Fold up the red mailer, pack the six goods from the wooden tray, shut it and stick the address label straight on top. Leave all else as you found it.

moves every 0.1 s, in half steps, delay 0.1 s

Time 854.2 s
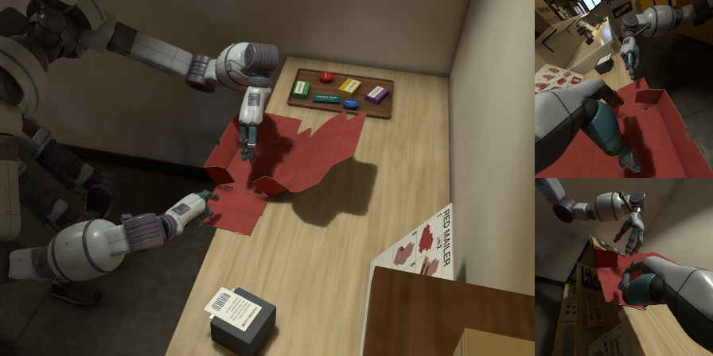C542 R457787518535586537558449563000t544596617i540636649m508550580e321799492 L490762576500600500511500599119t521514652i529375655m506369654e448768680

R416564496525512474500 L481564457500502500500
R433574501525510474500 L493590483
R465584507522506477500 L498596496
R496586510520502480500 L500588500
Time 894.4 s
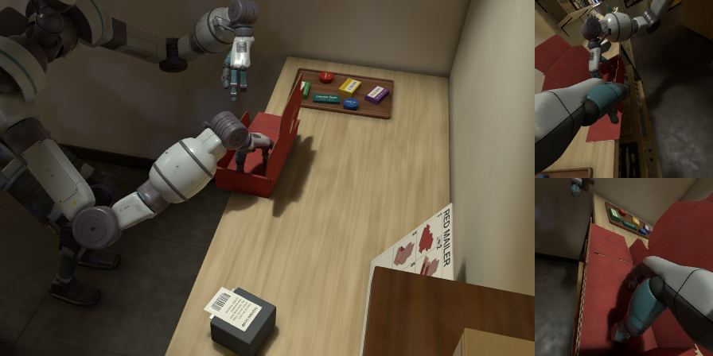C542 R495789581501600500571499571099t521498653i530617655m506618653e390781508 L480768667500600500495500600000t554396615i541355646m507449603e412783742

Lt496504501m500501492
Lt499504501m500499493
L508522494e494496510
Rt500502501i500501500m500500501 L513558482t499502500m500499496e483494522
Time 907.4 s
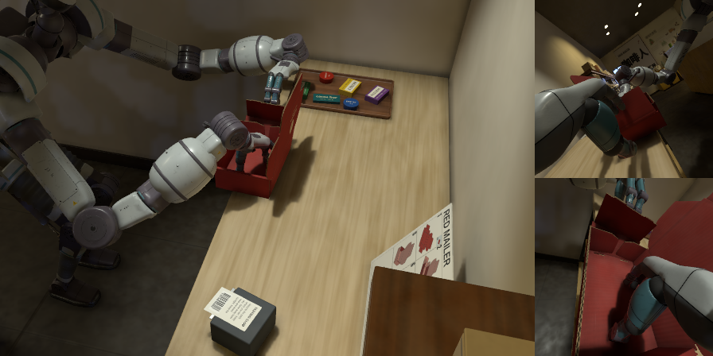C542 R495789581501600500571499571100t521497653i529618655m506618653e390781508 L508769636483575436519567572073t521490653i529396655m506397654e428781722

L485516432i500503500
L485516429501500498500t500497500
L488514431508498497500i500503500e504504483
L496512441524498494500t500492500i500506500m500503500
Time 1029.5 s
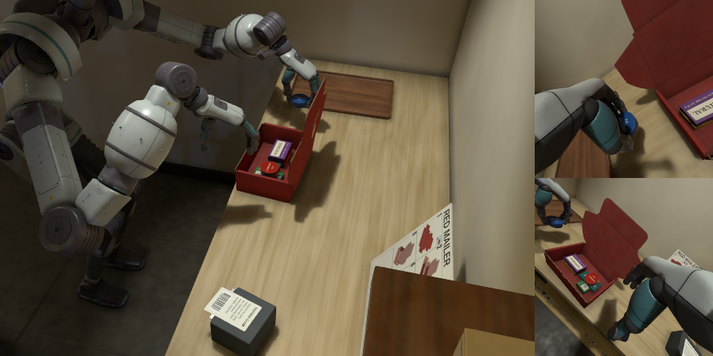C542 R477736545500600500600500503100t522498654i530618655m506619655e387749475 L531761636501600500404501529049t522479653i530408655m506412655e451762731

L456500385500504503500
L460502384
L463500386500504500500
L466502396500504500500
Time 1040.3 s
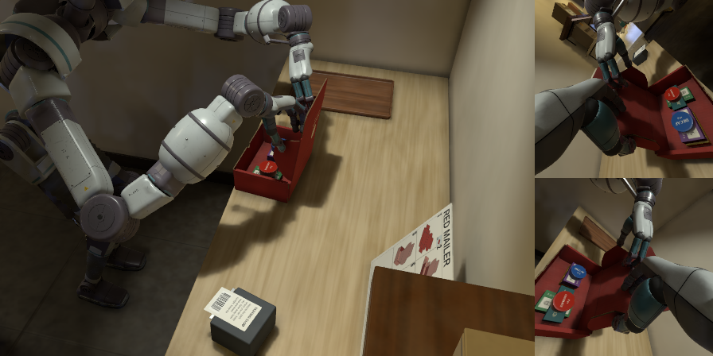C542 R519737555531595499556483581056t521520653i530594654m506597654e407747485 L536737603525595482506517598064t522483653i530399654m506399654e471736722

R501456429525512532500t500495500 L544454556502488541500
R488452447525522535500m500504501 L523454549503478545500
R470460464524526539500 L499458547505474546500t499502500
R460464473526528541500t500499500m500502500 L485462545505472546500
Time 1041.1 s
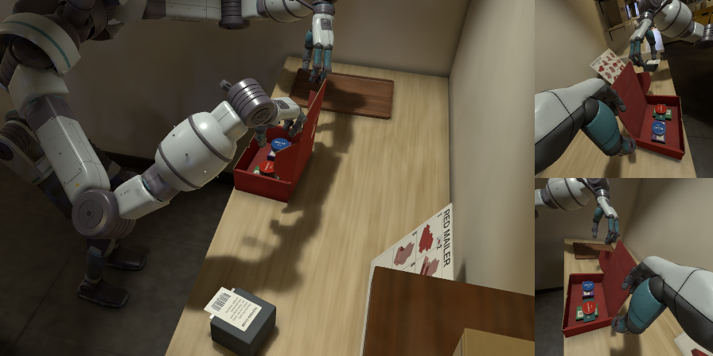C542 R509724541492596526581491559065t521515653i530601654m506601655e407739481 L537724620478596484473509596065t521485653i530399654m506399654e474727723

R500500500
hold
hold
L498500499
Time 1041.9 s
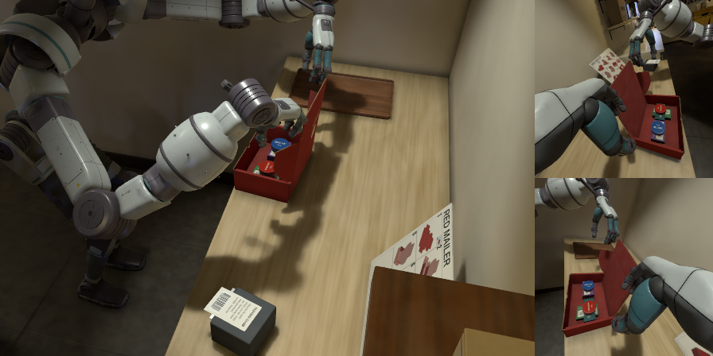C542 R510724541491596526580491559065t521515653i530601654m506601655e408740481 L537724620478596485473509596065t521485653i530399654m506399654e474726724

hold
R507522482511516512500t500499500i500501500m500501500 L520524507501486517500t500502500i500498500m500499500
R515546468522530524500 L539550513500474534500
R527562468525532529500 L548564502500472540500t500501500
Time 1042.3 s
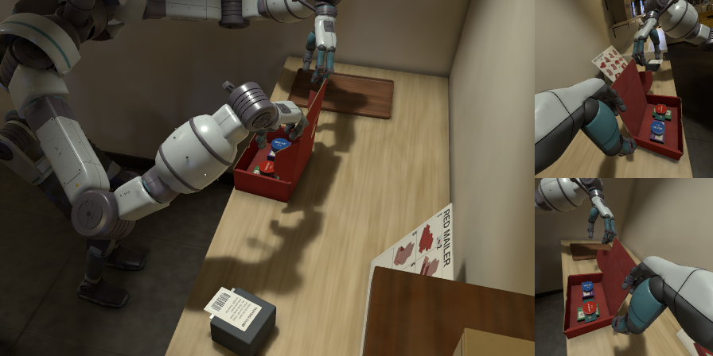C542 R510728538487593534587494549066t521514653i530601654m506602655e406742480 L540728621468593482463505593067t521486653i530398654m506398654e474727723

R537562482522528527500 L546560484500478534500
R546554502519516521500 L534550463501486527500
R548548518513506516500 L525544453500494521500
R552538529511502512500 L520538446498500517500
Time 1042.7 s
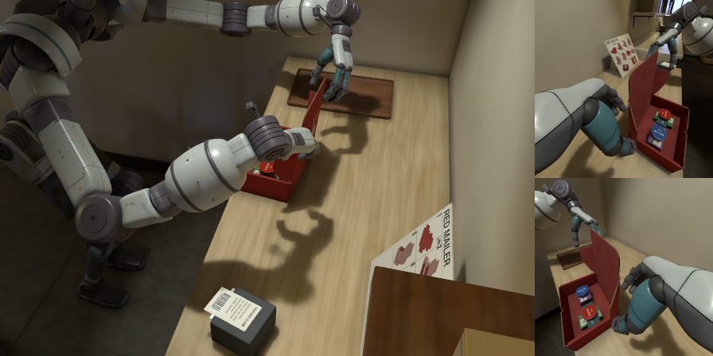C542 R519739538477584549593504538067t521514653i530602654m506602655e409746486 L547739615450584477453496588068t521486653i530398654m506398654e477730713

R549534529512504510500 L517536446498498514500
R532528536515516510500e509518521 L501528450497482516500
R513518543516532509500 L481518457494466516500
R499508541513546506500 L472508471494454513500e469540555
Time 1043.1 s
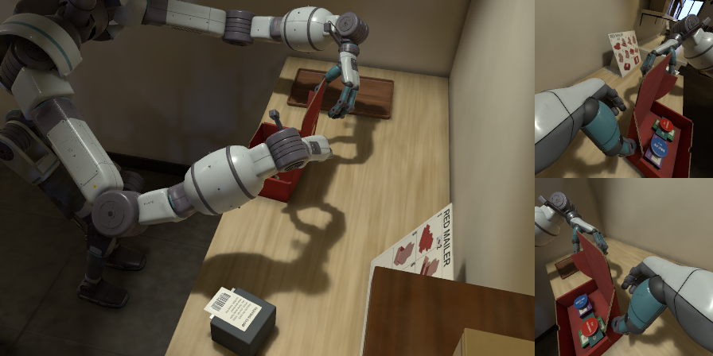C542 R527745546476576561596508527067t521514653i530602654m506602655e412750490 L548745604443576469444492582068t521486653i530398654m506398654e478734707

R495500536509552505500 L476500479495448509500e465532568
R501498527506554502500 L484498481496446505500
R507502522503556500500t503501501 L491500479497446503500
R513504516503556500500t505502501 L498504477497444503500t504498500
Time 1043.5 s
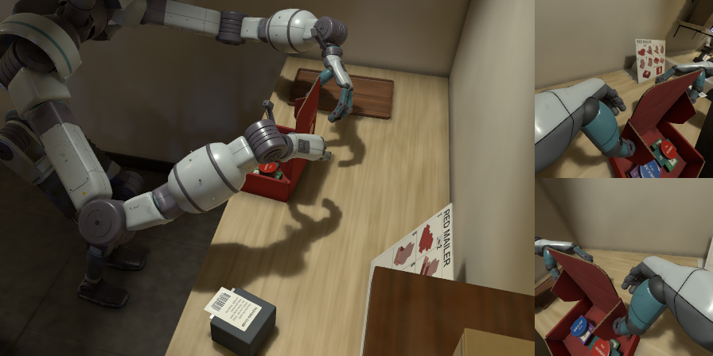C542 R528745552499573569599510490069t518512653i530602654m506602655e404756488 L546745599455573448418489556069t518487653i530398654m506398654e471740719

R515502513503552500500t505502501 L503502479496448502500t505498501
R511500509501534498500t505503500 L500500487496466499500t505498501
R505500507 Lt504498501
L500500497
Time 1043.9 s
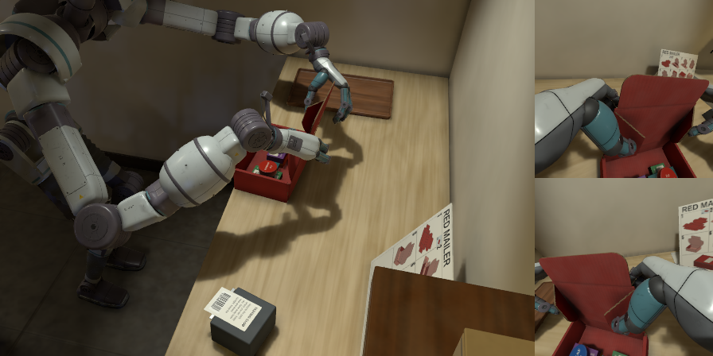C542 R531745554517572568593510466067t522514653i530602654m506602655e402759489 L546745596469571437407490534068t522486654i530398654m506398654e468741723

hold
hold
Rt501500500
Rt500501500i500499500m500499500 Lt501500500i500501500
Rt499500500i500496500m500496500 Lt499501499i500504500m500504500
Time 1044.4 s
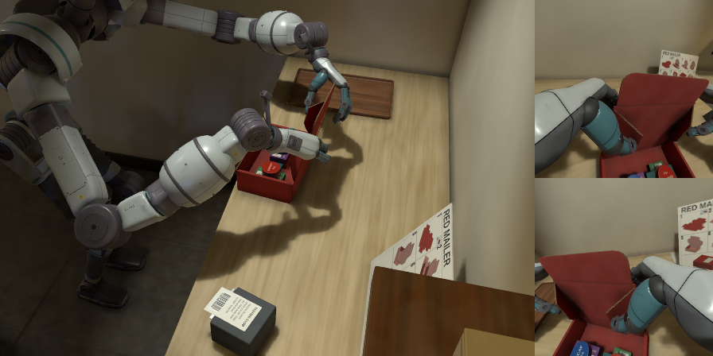C542 R531745554517572568593510466067t523514653i530602654m506602655e402759489 L546745596469571437407490534068t523486654i530398654m506398654e468742723

Rt498500500i500495500m500495500 Li500505500m500505500
Ri500495500m500495500 Li500505500
Ri500495500m500495500 Li500505500m500504500
Ri500495500m500495500 Li500505500m500504500
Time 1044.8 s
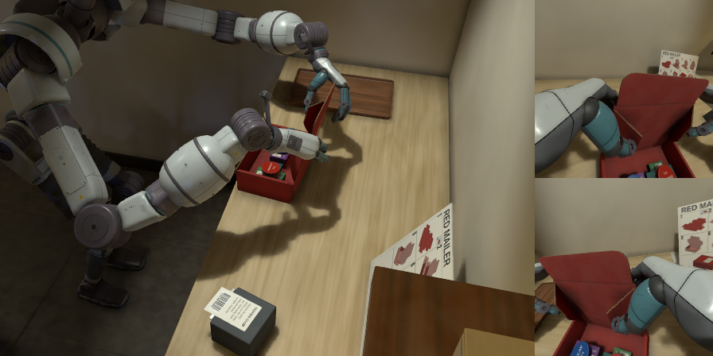C542 R531745554517572568593510466062t521514653i530596655m506596655e402759489 L546745596469571437407490534064t521487653i529403654m506403654e468742723

Ri500495500m500495500 Li500505500m500504500
Ri500495500m500495500 Li500505500m500504500
Ri500495500m500495500 Li500505500m500504500
Ri500495500m500495500 Li500505500m500504500
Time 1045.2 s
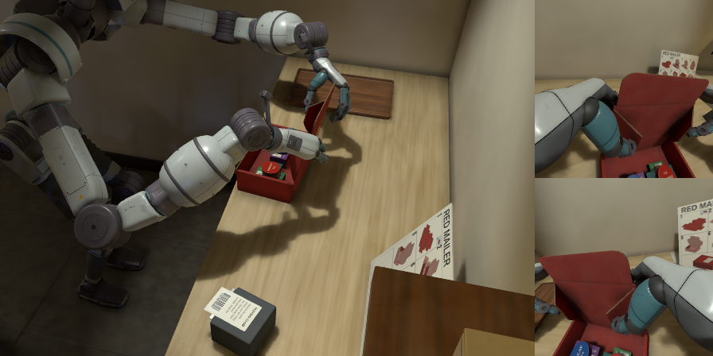C542 R531745554517572568593510466056t521514653i530590655m506590655e402759489 L546745596469571437407490534058t521487653i529410654m506408654e468742723

Ri500495500m500495500 Li500504500m500504500
Ri500495500m500495500 Li500504500m500504500
Ri500495500m500495500 Li500504500m500504500
Ri500495500m500495500 Li500504500m500504500
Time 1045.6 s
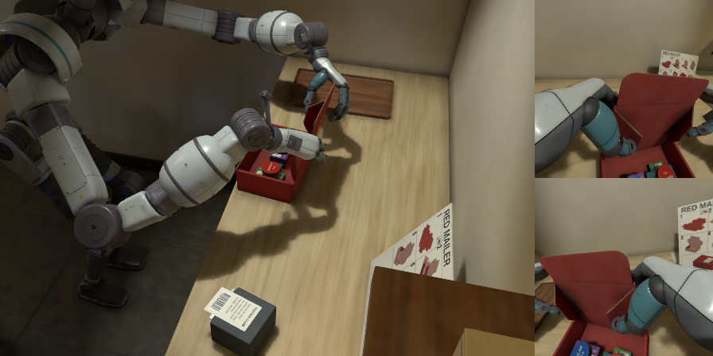C542 R531745554517572568593510466050t521514653i530584655m506584655e402759489 L546745596469571437407490534053t521487653i529415654m506413654e468742723

Ri500495500m500495500 Li500504500m500504500
Ri500495500m500495500 Li500504500m500504500
Ri500495500m500495500 Li500504500m500504500
Ri500495500m500495500 Li500505500m500504500
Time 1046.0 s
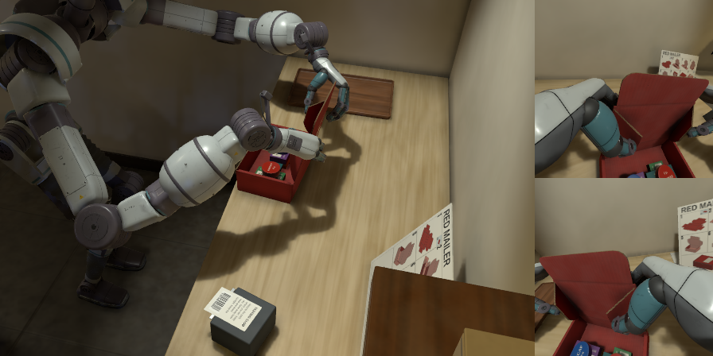C542 R531745554517572568593510466043t521514653i530577655m506578655e402759489 L546745596469571437407490534048t521487653i529420654m506418654e468742723

Ri500495500m500495500 Li500505500m500504500
Ri500495500m500495500 Li500505500m500504500
Ri500495500m500495500 Li500505500m499504500
Ri500494500m500495500 Li501505500m499504500
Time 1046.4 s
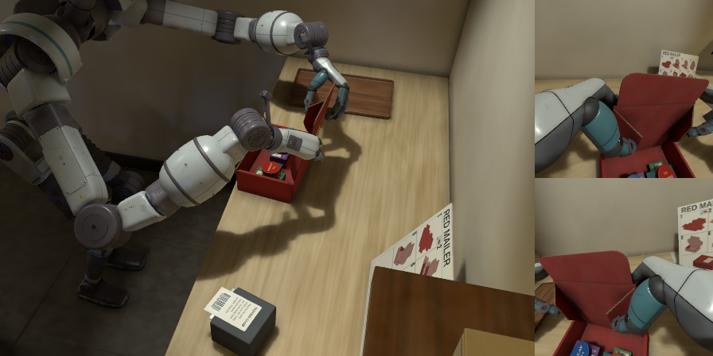C542 R531745554517572568593510466039t521513653i530573655m506572655e402759489 L546745596469571437407490534044t521487653i529425655m506422654e468741723

Ri500500499m500494500 Li501505500m500504500
Rt501509500i500498499m500499499 Li500505500m500504500
Rt501520498i500493497m500498498 Li500505500m500504500
Rt502528496i499486495m500495496 Li499500500m500504501
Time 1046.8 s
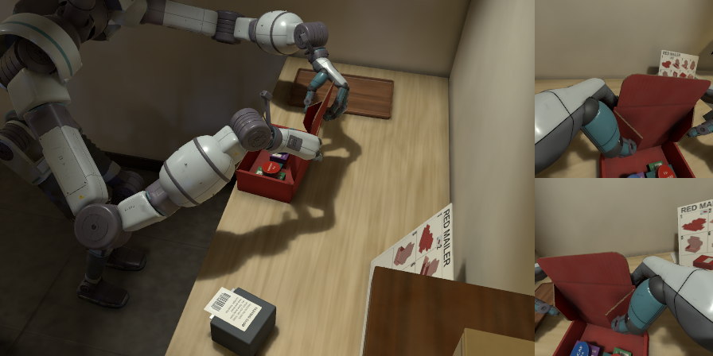C542 R531745554517572568593510466031t521518653i530570654m506569654e402759489 L546745596469571437407490534039t521488653i530430655m506427654e468742723

Rt502527495i499484494m501492496 Lm500504500
Rt502517497i499486494m500494497 Li500498500m500505500
Rt501512498i500485495m500493499 Lm500506500
Rt499503500i500491498m500497501 L500500500t501487500i500504499m500502499
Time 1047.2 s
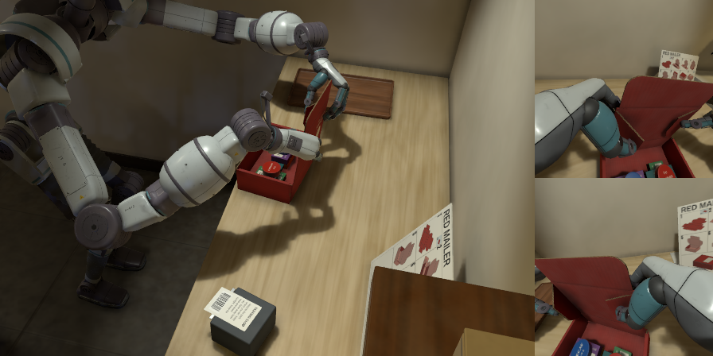C542 R531745554517572568593510466004t522536651i530560651m506562651e402759489 L547745596469571437407490534038t521489653i530429655m505431655e468742723

Rt499500501i500494500m500498502 Lt501477499i500510497m501503498
Rt499505499i499494498m500498500 Lt502469496i499515494m501505496
Rt500508498i499493497 Lt502475496i500514494m501508496
Rt499503499i499498499m500500501 Lt502481496i499515494m500512495
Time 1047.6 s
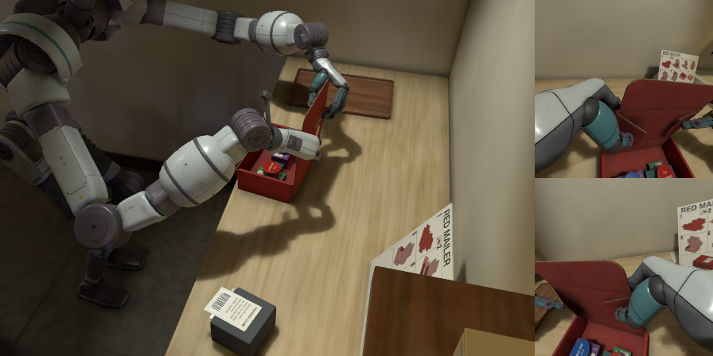C542 R531745554517572568593510466004t522533652i530558652m506559652e402759489 L547745595469571437407490534007t522465651i529439652m506436652e468742723

Rt499510498i499494498m500497500 Lt500494499i500510498m500508498
Rt499512498i500492498m501496499 Lt500495499i500509498m500506499
Rt500514497i500490497m501495498 Lt500492498i500510497m501507499
Lt500489498
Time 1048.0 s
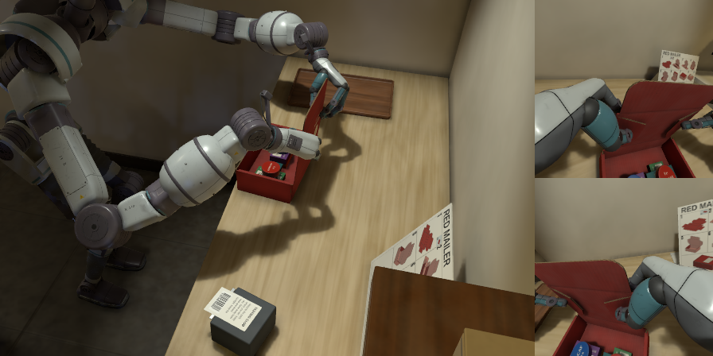C542 R531745554517572568593510466003t522534653i530557653m506558653e402759489 L547745596469571437407490534003t522466652i530443652m506442652e468742723

Rt500516496m500495497 Lt500488498
Rt500520495i499491496m500495497 Lt500486497
Rt501524494i498489495m500494497 Lt500491498i500505498m500502499
Lt500498499i500501499m500501499
Lt500501500i500500499m500500499
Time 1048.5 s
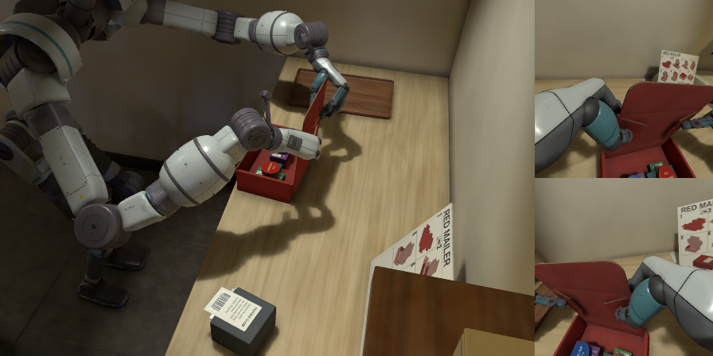C542 R531745554517572568593510466002t521534653i527556652m506558653e402759489 L547745596469571437407490534004t522467652i530443653m506442653e468742723

Ri502488494m501494496 Lt500501500i500499500m500499500
Lt500501500m500499500
Lt500501500i500499500m500499500
Lt501503499i500496500m500497499
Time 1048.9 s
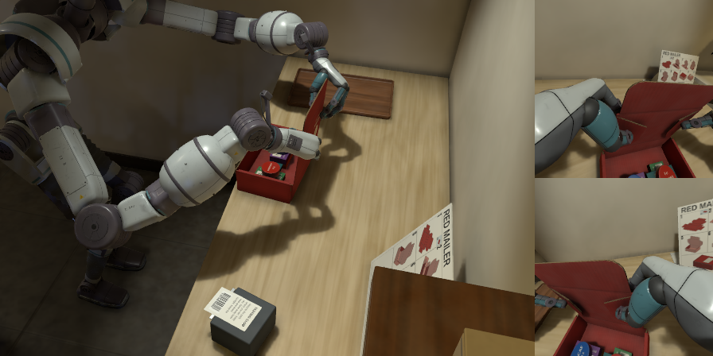C542 R531745554517572568593510466002t521535653i530557653m507558653e402759489 L547745596469571437407490534009t521470652i530441653m506440653e468742723

Lt501506500i500487501m500492499
Ri499487494m500492495 Lt501509500i500474502m500483500
Lt501512501m500482501
Lt501515501i500482501m500480502
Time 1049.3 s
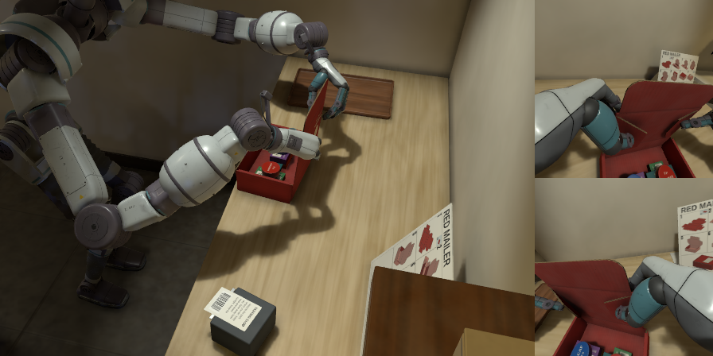C542 R531745554517572568593510466002t521535653i529558653m507558653e402759489 L546745596469571437407490534037t521479652i530419655m506425653e468742723

Lt501516500i500487500m500484501
Lt501516499i500488500m499484501
Lt501515499i500488500m499485501
Lt501512499i500491500m500488501
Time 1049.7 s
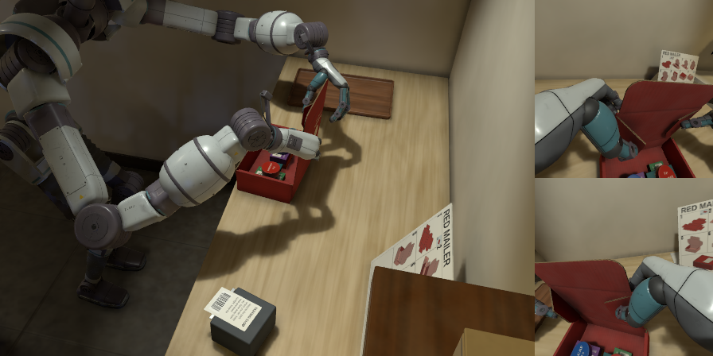C542 R531745554517572568593510466002t521535653i529558653m506558653e402759489 L546745596469571437407490534070t522496652i530405655m506408654e468742723

Rt500521494 Lt502507499i500494500
Lt501502500m500497500
Lt501498500
Lt500496501
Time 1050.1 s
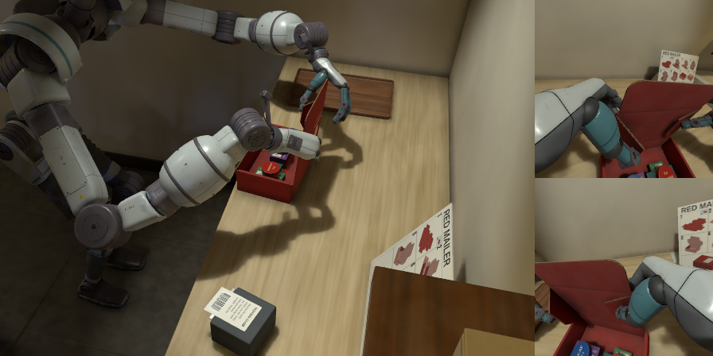C542 R531745554517572568593510466002t521535653i529558653m506558653e402759489 L546745596469571437407490534087t522505652i530398655m506398655e468742723

Lt500494501
Lt499494501
Lt499493501
Lt499494501
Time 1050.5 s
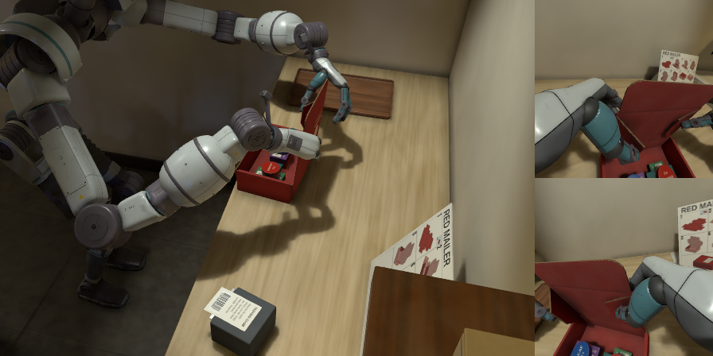C542 R531745554517572568593510466002t521535653i529558653m506558653e402759489 L546745596469571437407490534082t522500653i530398655m506398655e468742723

Lt500494501
hold
Rm501491495 Lt500496500
Lt500496500
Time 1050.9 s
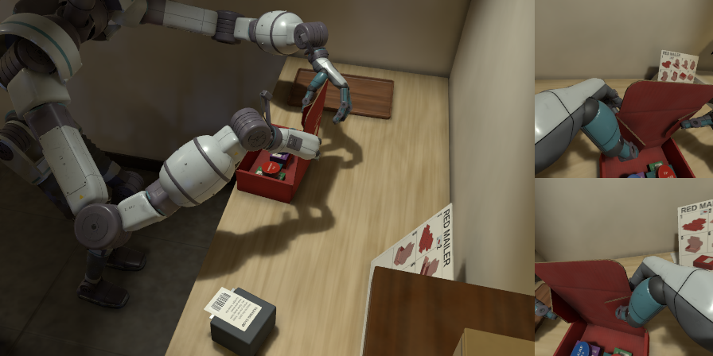C542 R531745554517572568593510466002t521535653i529558653m506558653e402759489 L546745596469571437407490534078t521496653i530398655m506398655e468742723

hold
Rm498490494
hold
Lt500499500
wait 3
Ri500488494m498489493
Lt500499500
Lt500500499
hold
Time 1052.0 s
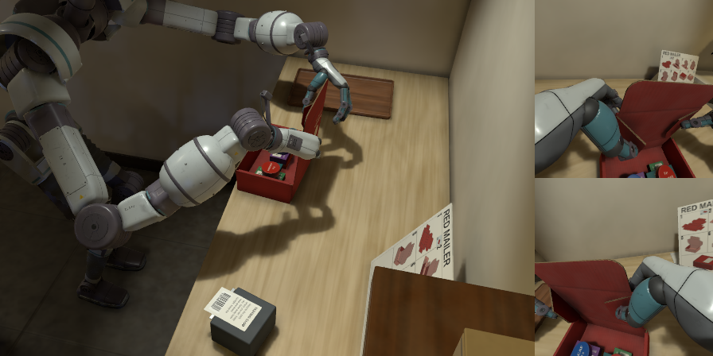C542 R531745554517572568593510466002t521535653i527558653m508558653e402759489 L546745596469571437407490534076t521494653i530398655m506398655e468742723

hold
Lt501500501
hold
hold
hold
